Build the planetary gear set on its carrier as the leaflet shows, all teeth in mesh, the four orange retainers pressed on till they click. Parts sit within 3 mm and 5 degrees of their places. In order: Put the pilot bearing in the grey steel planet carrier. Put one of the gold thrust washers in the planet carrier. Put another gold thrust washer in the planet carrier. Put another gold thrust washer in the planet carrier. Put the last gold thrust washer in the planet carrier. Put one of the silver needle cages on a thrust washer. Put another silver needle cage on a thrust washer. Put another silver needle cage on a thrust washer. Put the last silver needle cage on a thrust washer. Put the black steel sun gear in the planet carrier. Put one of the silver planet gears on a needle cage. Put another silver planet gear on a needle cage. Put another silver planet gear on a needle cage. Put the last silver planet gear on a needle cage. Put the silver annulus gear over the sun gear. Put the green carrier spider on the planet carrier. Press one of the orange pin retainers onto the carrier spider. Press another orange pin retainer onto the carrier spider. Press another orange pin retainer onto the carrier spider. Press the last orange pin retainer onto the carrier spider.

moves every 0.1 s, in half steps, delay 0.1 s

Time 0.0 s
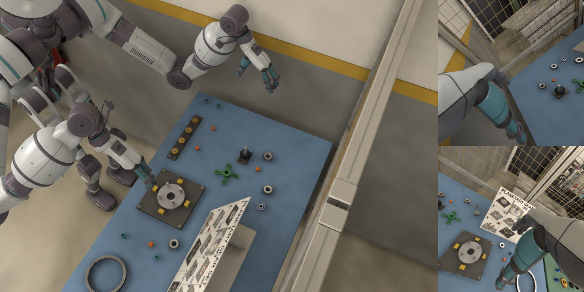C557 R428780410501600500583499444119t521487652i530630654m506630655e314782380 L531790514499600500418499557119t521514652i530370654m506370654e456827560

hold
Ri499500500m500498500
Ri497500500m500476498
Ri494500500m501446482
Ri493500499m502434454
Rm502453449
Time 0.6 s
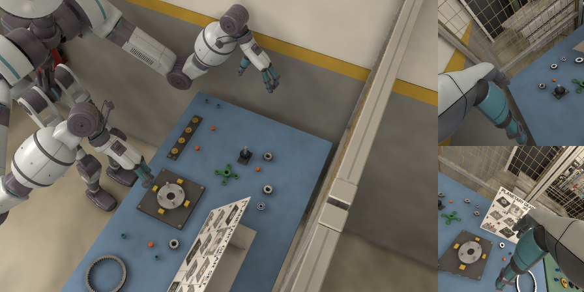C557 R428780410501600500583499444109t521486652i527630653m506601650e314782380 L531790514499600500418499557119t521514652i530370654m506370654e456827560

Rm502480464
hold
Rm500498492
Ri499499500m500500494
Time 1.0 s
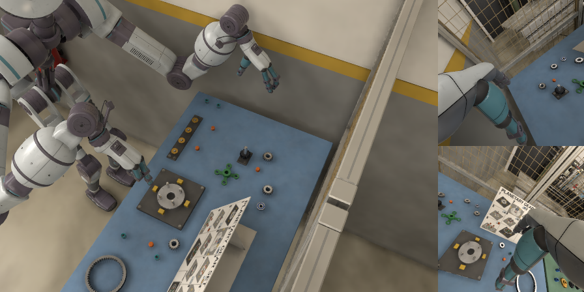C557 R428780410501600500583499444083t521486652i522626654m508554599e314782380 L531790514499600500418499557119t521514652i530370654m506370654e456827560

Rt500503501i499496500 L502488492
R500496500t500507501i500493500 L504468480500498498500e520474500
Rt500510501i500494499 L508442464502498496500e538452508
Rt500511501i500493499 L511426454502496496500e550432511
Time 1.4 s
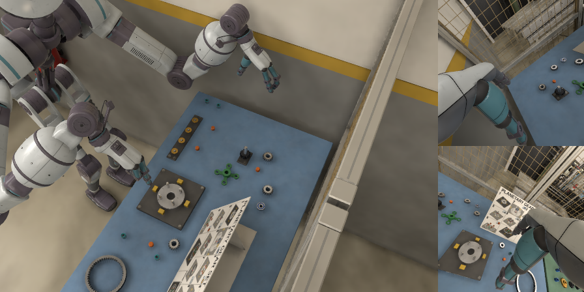C557 R428780410501600500583499444077t522490653i521619656m508554593e314782380 L532787512500600500417500556119t521514652i530370654m506370654e458825559

Rt500510500i500493499 L513412446502496496500e552418501
Rt500510500i500491500 L515404438502496496500e550408491
Rt500511500i500490496 L515398436502496494500e546402479
Rt500509498i501490490 L515398434500494494500e538402466
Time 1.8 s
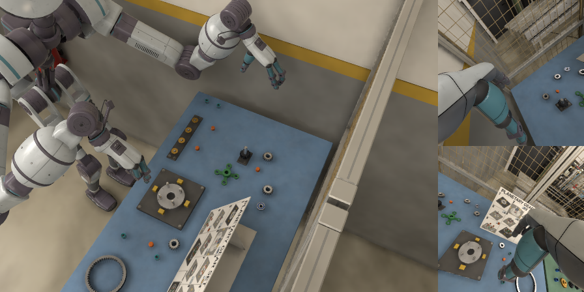C557 R428780410501600500583499444058t522503653i521609655m508554593e315781380 L534771502502600503416500554119t521514652i530370654m506370654e468809559

Rt500510492i502490485 L515396434500494494500
Rt502510486i503491485 L515396434500496494500
Rt502510482i501497492 L513396436502496492500
Rt501505490i501498496 L513396436502496492500
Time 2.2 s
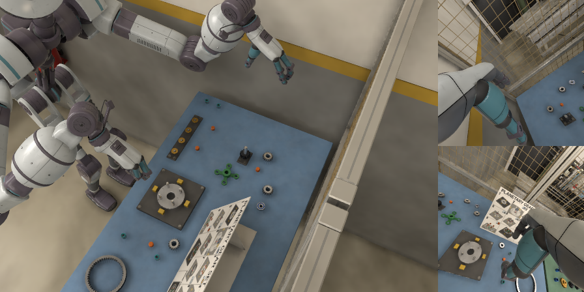C557 R428780410501600500583499444036t522518646i524593639m508554593e315781380 L538750489505600505414502551119t521514652i530370654m506370654e474788551

Rt500503496i500501500 L515396434502496492500
Rt500504501i501496499m500500499 L515396434500496494500
Rt500500498i500499499m500500501 L515398434500496492500e498386462
Rt500501500i500498499m501500500 L515396434502496492500e496376478
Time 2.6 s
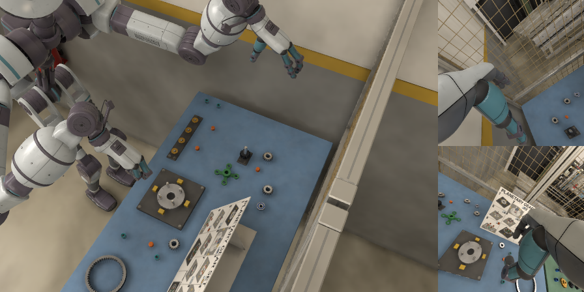C557 R428780410501600500583499444029t524524636i525592636m508554592e315781380 L540730476508599507412504548119t521514652i530370654m506370654e475767540

Rt501500498i500501500m500500501 L515396434502496492500e494364490
L513396434500496492500e486356490
Rt500500498 L513404440500496492500e476364492
L511414448500496494500e464378478
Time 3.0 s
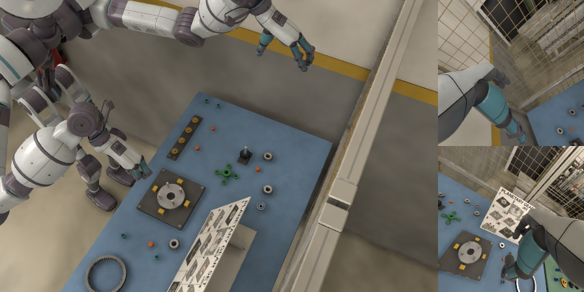C557 R428780410501600500583499444027t524525634i525591635m509554593e315782380 L544709463512599510411506545119t521514652i530370654m506370654e473739536

L510436460498498494500
L506456468
L506472480498500496500
hold
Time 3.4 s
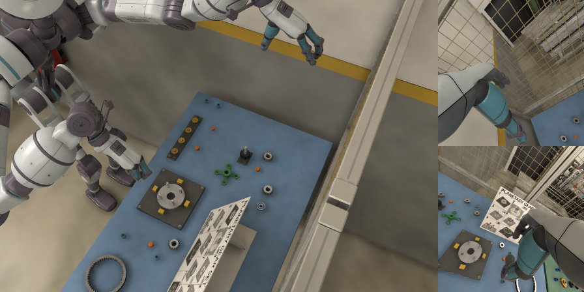C557 R428780410501600500583499444027t524525633i525591635m508554593e315782380 L545695454514598511410508543119t521514652i530370654m506370654e466718530

hold
hold
hold
hold
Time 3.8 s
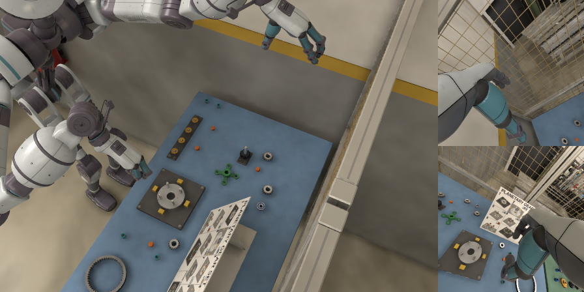C557 R428780410501600500583499444027t524525633i525591635m508554593e315782380 L546694453515598510410509543119t521514652i530370654m506370654e465717529

R500502502502500500500
R504504506506500498500
R508508514510500498500e498502502
R514514522516502498500e500506502
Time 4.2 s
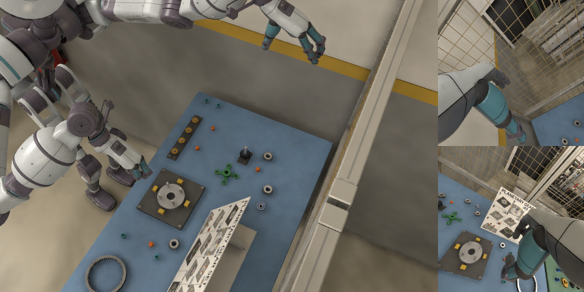C557 R428780411501600502583500444027t524525633i525591635m508554593e315782380 L546694453515598510410509543119t521514652i530370654m506370654e465717529

R518518530522502496500e500510504
R520524538530504494500e500520506
R522520542536506494500e500520506
R525522550544506495500e502524506
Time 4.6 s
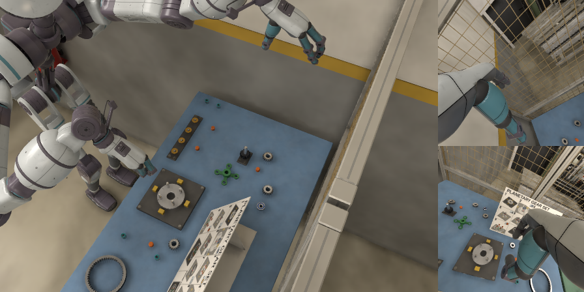C557 R432783417504599516582506443027t524525633i525591635m508554593e315784381 L546694453515598510410509543119t521514652i530370654m506370654e465717530

R527520558550508495500e502528508
R529518564556510497500e502532510
R529512568562514499500e500530510
R529506570570516501500e500536512
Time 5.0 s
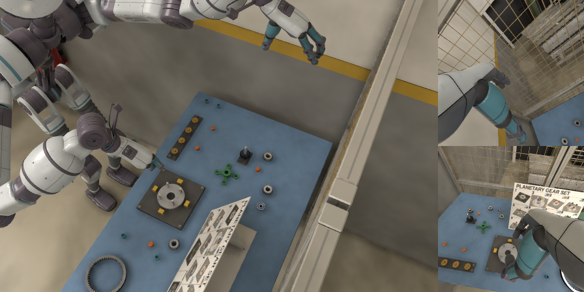C557 R437787430509588547579522443027t524525633i525591635m508554593e316789382 L546694453515598510410509543119t521514652i530370654m506370654e465717529

R529500570576520503500e498542514
R533490564582522507500e498544516
R533482558588526511500e496546518
R535474548596528517500e496548520
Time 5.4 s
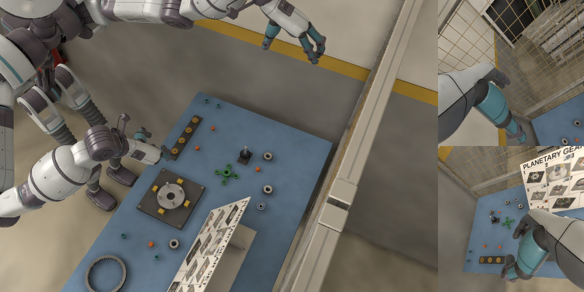C557 R444785446516555582572551453027t524525633i525591635m508554593e317797385 L546694453515598510410509543119t521514652i530370654m506370654e465717530

R540466534600530521500e496550522
R548460517606530527500e498550524
R556456497610530531500e500550526
R566456473616532537500e506550526
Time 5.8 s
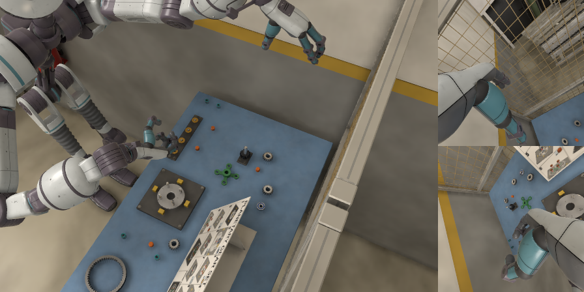C557 R453776454530495595556582486027t524525633i525591635m508554593e317806389 L546694453515598510410509543119t521514652i530370654m506370654e465717530

R581460451620532541500e514546526
R597466429623532543500e526542528
R613474411623530543500e540532526
R623488401621528543500e554522525
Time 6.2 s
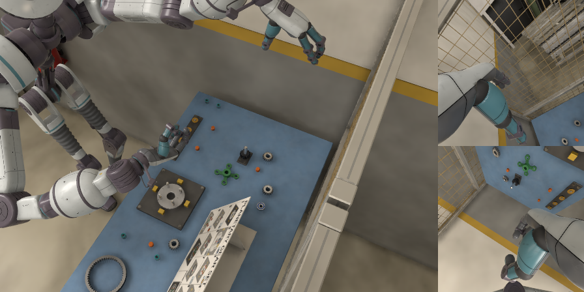C557 R470765443557442558536581547027t524525633i525591635m508554593e320814394 L546694453515598510410509543119t521514652i530370654m506370654e465717529

R633506400619528543500e566514523
R637518400614528541500e576504523
R635536408610526541500e582494523
R631552416608526541500e584486521
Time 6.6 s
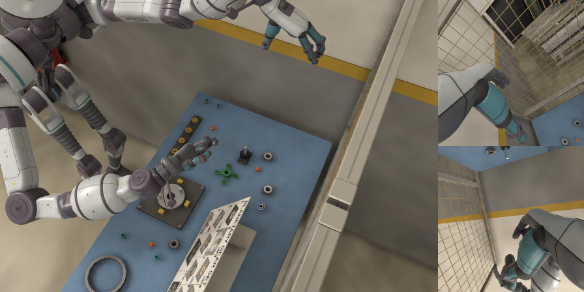C557 R496765421580441493531531590027t524525633i525591635m508554593e333817398 L546694453515598510410509543119t521514652i530370654m506370654e465717529

R623566427606526541500e586478521
R613580439602526539500e584474523
R603588451600528537500e584468523
R590596463596530537500e582466525
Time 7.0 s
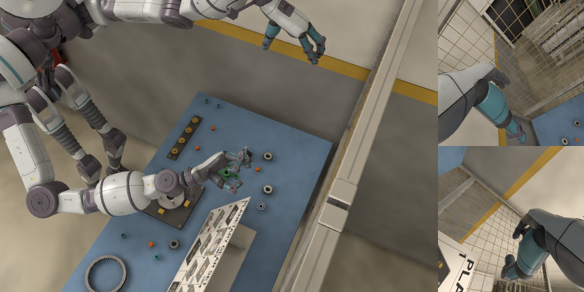C557 R521779403585485450545475585027t524525633i525591635m508554593e351814403 L546694453515598510410509543119t521514652i530370654m506370654e465717529

R576600477592532537500e578464525
R562600487586532537500e576460527
R550598497582534535500e572460529
R538592504576536533500e570460529
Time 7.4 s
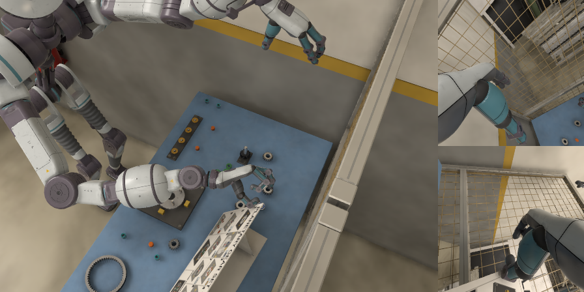C557 R537801397571541442569445546027t524525633i525591635m508554593e366808409 L546694453515598510410509543119t521514652i530370654m506370654e465717530

R528584512570538531500e566458529
R518576518562540529500e562458531
R508566522556540529500e558458531
R500558526552540527500e552460531
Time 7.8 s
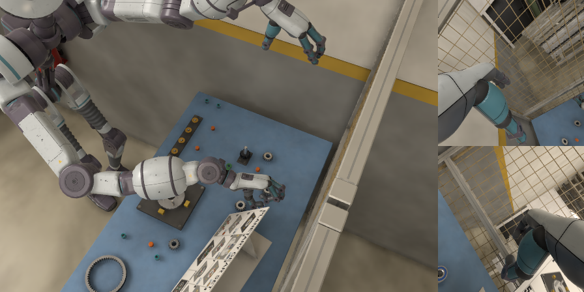C557 R542820399545578457586449498027t524525633i525591635m508554593e379800415 L546694453515598510410509543119t521514652i530370654m506370654e465717529

R494548526546538525500e548462529
R492538528540536522500e544464529
R490532526534534522500e540466526
R488528526530532520500e536470526
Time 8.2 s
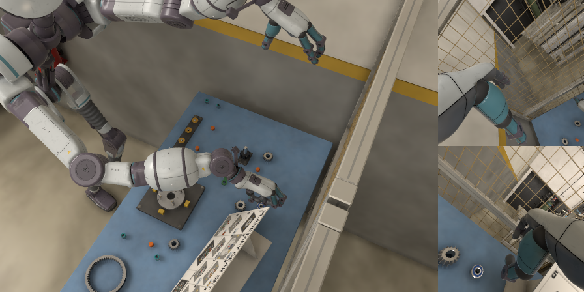C557 R540832404523595477587470461027t524525633i525591635m508554593e389793420 L546694453515598510410509543119t521514652i530370654m506370654e465717530

R486520524524530518500e532472524
R486514520520528516500e528472522
R488510518516524514500e524476520
R488508514514518512500e520482516
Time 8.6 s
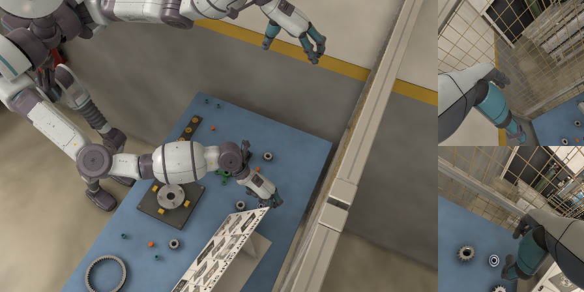C557 R536837410508599492579489439027t524525633i525591635m508554593e395788425 L546694453515598510410509543119t521514652i530370654m506370654e465717529

R492504512510514508500e514486512
R494504510508512506500e510488510
R496504506504508504500
R496500502
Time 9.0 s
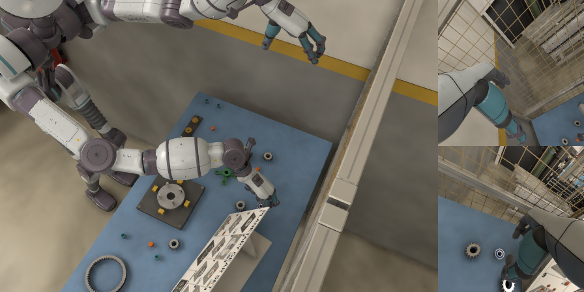C557 R534838413501600499572498430027t524525633i525591635m508554593e398785427 L546694453515598510410509543119t521514652i530370654m506370654e465717529

R498498500500500502500
R500500500
hold
hold
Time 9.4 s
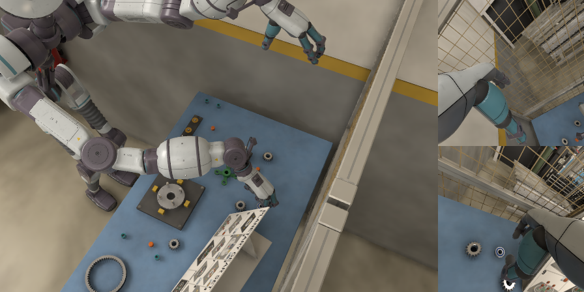C557 R534838413500600500571500429027t524525633i525591635m508554593e398784428 L546694453515598510410509543119t521514652i530370654m506370654e465717529

R500520500
R500538500
R498554500
R500550500
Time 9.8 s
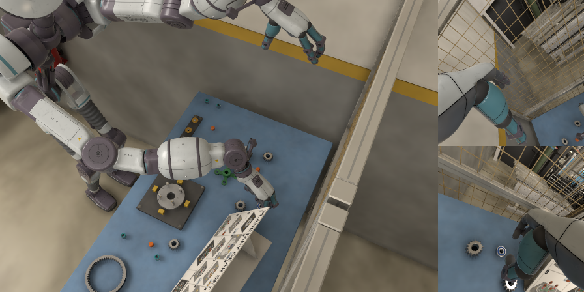C557 R534842413500600500571500429027t524525633i525591635m508554593e399786429 L546694453515598510410509543119t521514652i530370654m506370654e465717530

R500540500
R500526500
R500514500
hold
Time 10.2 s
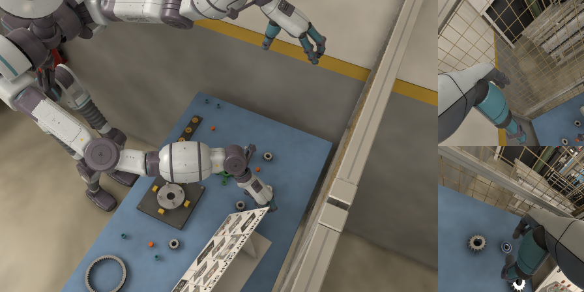C557 R534850413500600500571500429027t524525633i525591635m508554593e399790431 L546694453515598510410509543119t521514652i530370654m506370654e465717529

R500500500
hold
hold
R504506496
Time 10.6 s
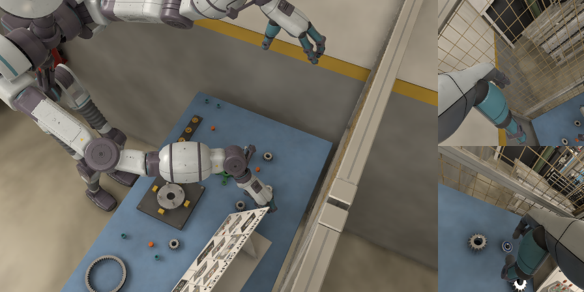C557 R534850413500600500571500429027t524525633i525591635m508554593e399790431 L546694453515598510410509543119t521514652i530370654m506370654e465717529

R510510494
R514514492
R512516492
R508524496500500498500
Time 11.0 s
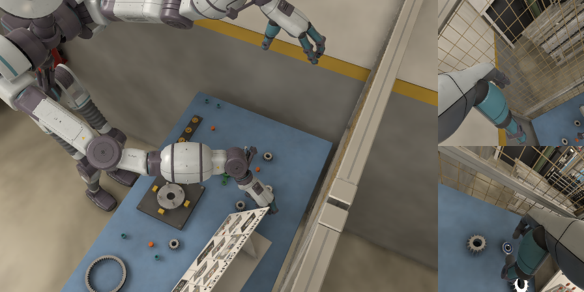C557 R535852412500600500571500429027t524525633i525591635m508554593e401790433 L546694453515598510410509543119t521514652i530370654m506370654e465717529

R502532498t500501500i500498500
R500528500t500505500i500495500
R500516500
R500506500t500504500i500495500
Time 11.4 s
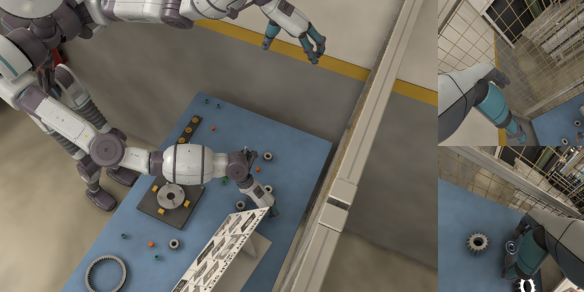C557 R536858411500600500571500429025t524526633i525589635m508554593e402791436 L546694453515598510410509543119t521514652i530370654m506370654e465717529

Rt500503500i500495500
Ri500495500
Rt500502500i500495500
Rt500503500i500495500
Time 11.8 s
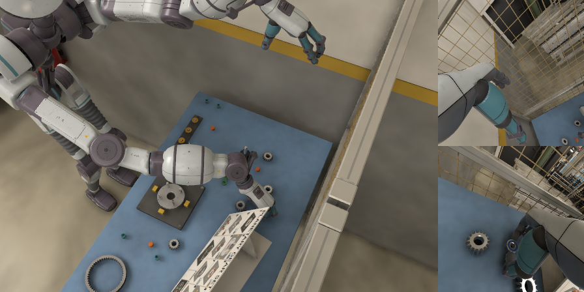C557 R536858411501600500571500429017t524531633i526583635m508554593e402792436 L546694453515598510410509543119t521514652i530370654m506370654e465717529

Rt500500499i500499500m500500499
Rt501504498i501496498m500500497
Rt501508497i501493496m500499496
Rt501509497i502491496m500500496
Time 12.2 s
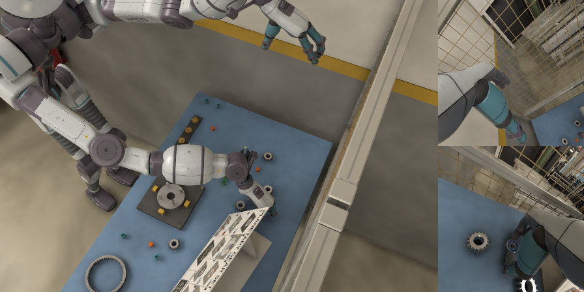C557 R536858411501600500571500429015t524532633i526581635m508554592e402792436 L546694453515598510410509543119t521514652i530370654m506370654e465717529

Rt501509498i502490497m500500496
Rm500500496
Rm500500496
Rt500509497i501490496m500500496
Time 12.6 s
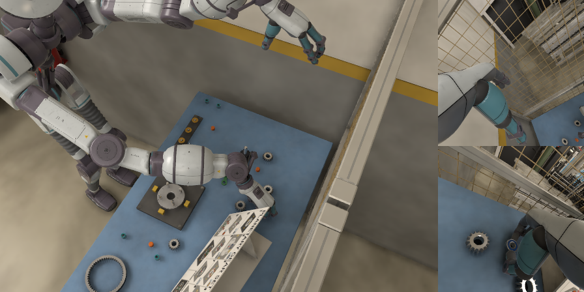C557 R536858411501600500571500429013t525534633i527580635m508554587e402792436 L546694453515598510410509543119t521514652i530370654m506370654e465717529

R502500500
R500496500m500500496
R500492500
R500484500
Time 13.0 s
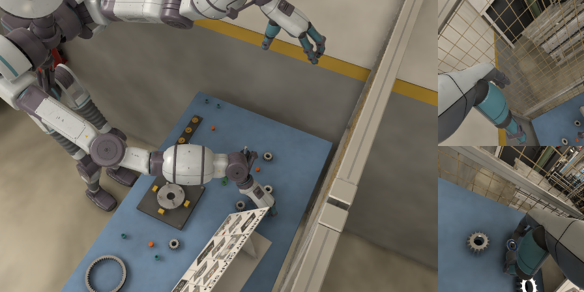C557 R536858411501600500571500429013t524534633i526580635m508554582e402792436 L546694453515598510410509543119t521514652i530370654m506370654e465717530

R500476500m500501498
R500466500e498480488
R492462500500496500500e486484470
R476458502500486500500
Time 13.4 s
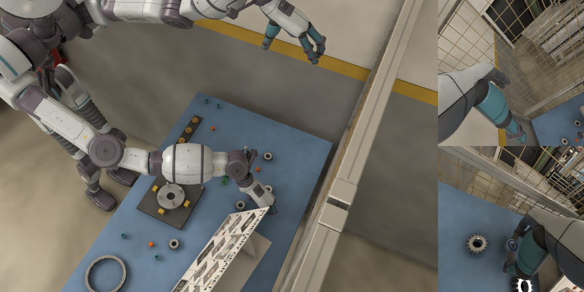C557 R536854411501600500571500429013t524534633i526580635m508555579e401790435 L546694453515598510410509543119t521514652i530370654m506370654e465717530

R456472503500476502500
R446478503502466500500
R442486503502460500500
R440490503502458500500
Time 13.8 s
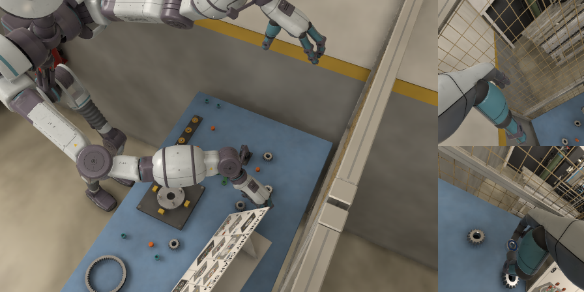C557 R530847412501600499580499440013t524534633i526580635m508555579e392791422 L546694453515598510410509543119t521514652i530370654m506370654e465717530

R444490507502458500500
R444492507502460500500
R444492507502458500500e441502449
R442492507502458502500
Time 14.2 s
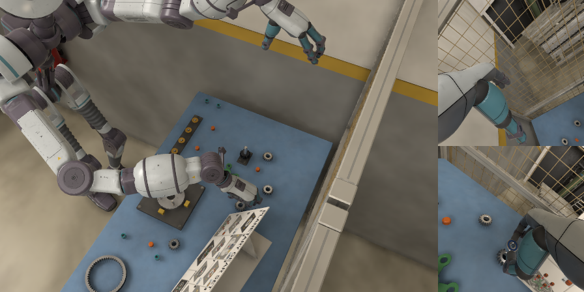C557 R518846414501600499594499465013t524534633i526580635m508555579e378794410 L546694453515598510410509543119t521514652i530370654m506370654e465717530

R442492505502458502500
R442492507502460500500
R442492505502460500500
R442492507502458500500
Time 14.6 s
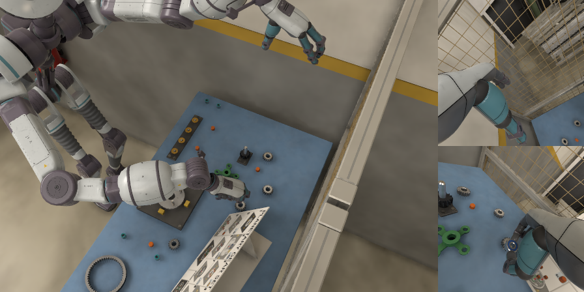C557 R506844415501600499600499493013t524534633i526580635m508555579e366794401 L546694453515598510410509543119t521514652i530370654m506370654e465717529

R444490505502458502500
R444492505502458502500
R444492505502458502500
R442494507502458502500e462496480
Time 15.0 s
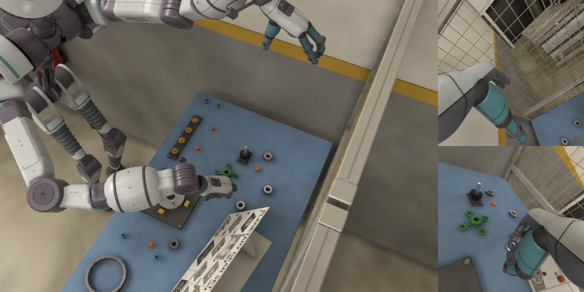C557 R495842417501600499598500522013t524534633i526580635m508555579e357795396 L546694453515598510410509543119t521514652i530370654m506370654e465717529

R442492507502460500500e466496482
R444492505502460500500e468498486
R442494505502458502500e472500490
R444492507502458502500
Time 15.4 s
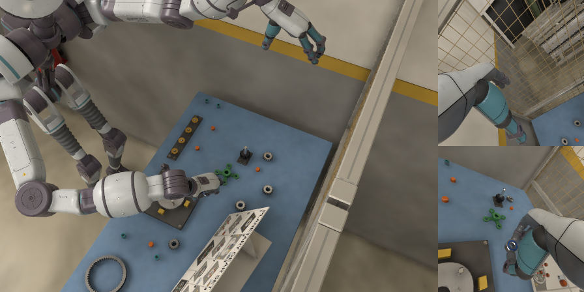C557 R483841419501600499588499548013t524534633i526580635m508555579e349794392 L546694453515598510410509543119t521514652i530370654m506370654e465717530

R444492507502458502500
R444494507502460502500
R444494507500460502500
R442492505500458502500
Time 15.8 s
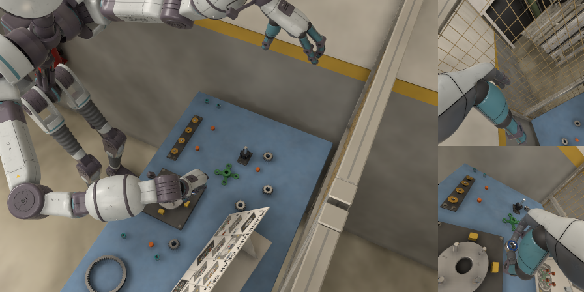C557 R472840421501600500570499571013t524534633i526580635m508555579e344795390 L546694453515598510410509543119t521514652i530370654m506370654e465717530

R442492507502458502500
R444492507502458502500
R446494507500460502500e490492492
R450496505500464502500e490490492
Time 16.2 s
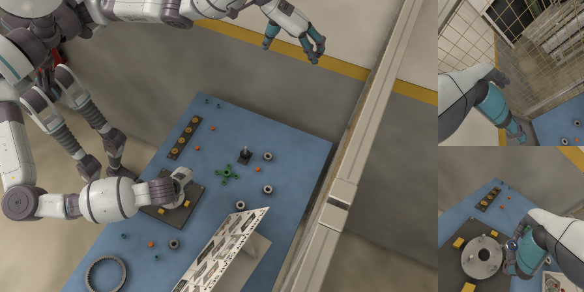C557 R460838422501600500547499588013t524534633i526580635m508555579e340795389 L546694453515598510410509543119t521514652i530370654m506370654e465717530

R458502506500470502500
R468508504502476502500
R480514504502484502500
R490514500t502507497i502491497
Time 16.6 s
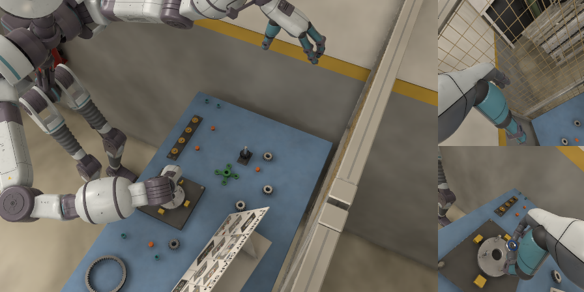C557 R452838423501600500527500596013t524534633i526580635m508555579e338794388 L546694453515598510410509543119t521514652i530370654m506370654e465717529

R496510500t502504498i501494498m500501499
Rt501503499i500495499
Ri500495498
hold
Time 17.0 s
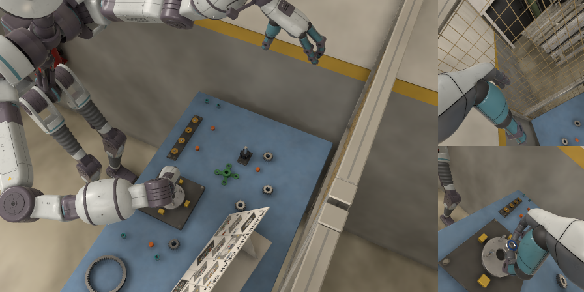C557 R450840424500600501524499597014t525534633i526581636m508556578e337795388 L546694453515598510410509543119t521514652i530370654m506370654e465717529

hold
hold
R500504498t500504498i501494497
R500508498498500500500
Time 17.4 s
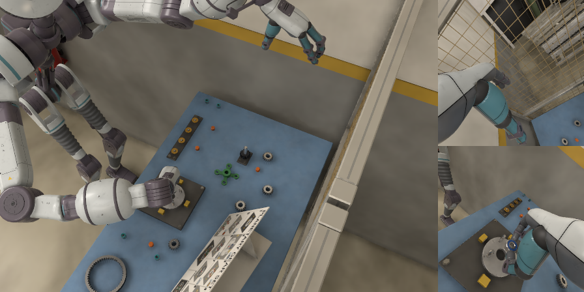C557 R450840424500600501524499597014t525534633i526581636m508556578e337795388 L546694453515598510410509543119t521514652i530370654m506370654e465717530

R500510496
R500510496
R500510498
R500510500
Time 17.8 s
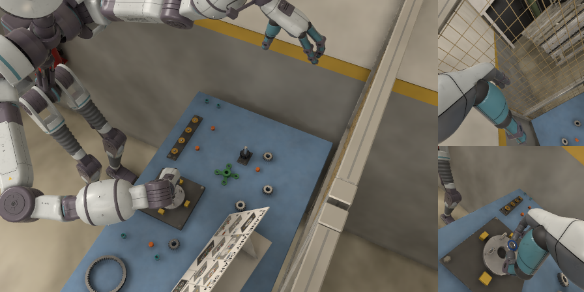C557 R450842423500600500524500597014t525534633i526581635m508556578e337795388 L546694453515598510410509543119t521514652i530370654m506370654e465717529

R500510500498500500500
R500510500
R500510500
R500510500
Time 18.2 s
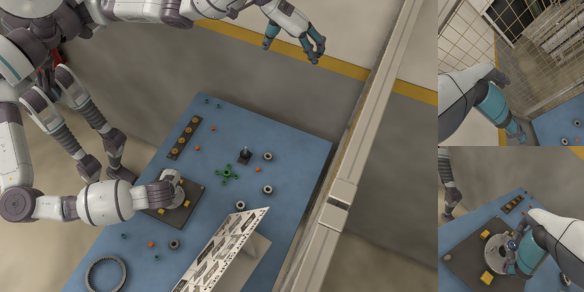C557 R450844423500600499524501597014t525534633i526581635m508556578e337796389 L546694453515598510410509543119t521514652i530370654m506370654e465717530

R500510500
R500510502
R500510500
R500512500
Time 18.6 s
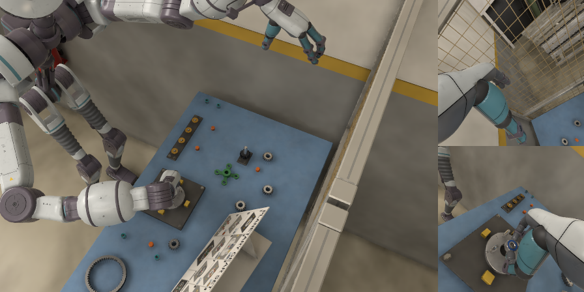C557 R450847423500600499524501597014t525534633i526581635m508556578e337797389 L546694453515598510410509543119t521514652i530370654m506370654e465717529

R500512500
R500512500
R500510500
R500510500
